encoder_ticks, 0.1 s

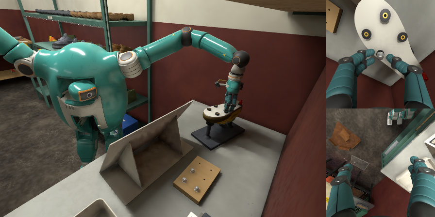R joints -5 147 35 84 -35 101 114, 365 -306 468, 0 0 -100, 0 100 0, 126, tips 0 -75 146, 12 74 147, -12 74 147. L joints 77 131 -94 83 -63 77 132, 172 716 203, 0 0 -100, -97 23 0, 26, tips 0 22 146, 12 -21 146, -12 -21 147. Torso joints 480. Base. Camera 850 334 600, -86 8 -51, 7 100 4
1987,3721,2445,2999,1645,3196,3340,126,0,-75,146,12,74,147,-12,74,147,2921,3538,978,2996,1333,2921,3547,26,0,22,146,12,-21,146,-12,-21,147,480,0,0,2048

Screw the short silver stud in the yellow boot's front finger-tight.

1992,3719,2445,3000,1644,3198,3342,126,0,-75,146,12,74,147,-12,74,147,2912,3538,980,2997,1339,2914,3635,26,0,22,146,12,-21,147,-12,-21,147,479,0,0,2048
